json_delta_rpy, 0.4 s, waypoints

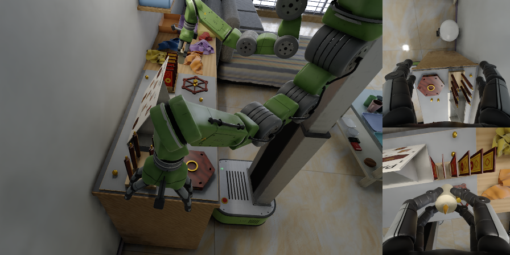R 510 -357 1064, 18 -5 -98, -14 -99 3, 12, tips 20 -13 145, 18 15 145, -18 17 146, -18 -16 146. L 519 514 1147, 13 5 -99, 99 -8 12, 126, tips 18 74 147, 18 -74 147, -18 -74 147, -18 74 147. Base. Camera 475 736 1645, -4 -68 -74, -100 -3 8

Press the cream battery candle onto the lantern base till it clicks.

{"right": {"position": {"x": -52.3, "y": 144.9, "z": -9.8}, "rotation": {"roll": 1.5, "pitch": 0.5, "yaw": 6.0}, "grip": 0.00, "thumb": {"thumb_x": -3.0, "thumb_y": 25.8, "thumb_z": -14.1}, "index": {"index_x": 3.0, "index_y": -41.1, "index_z": -26.0}, "middle": {"middle_x": 3.0, "middle_y": -44.1, "middle_z": -31.0}, "ring": {"ring_x": 3.0, "ring_y": 43.0, "ring_z": -30.0}}, "left": {"position": {"x": -0.1, "y": 0.6, "z": 0.1}, "rotation": {"roll": 0.0, "pitch": -0.1, "yaw": 0.0}}, "base": {"forward": 0.1, "left": -0.1, "turn_left": 0.0}}
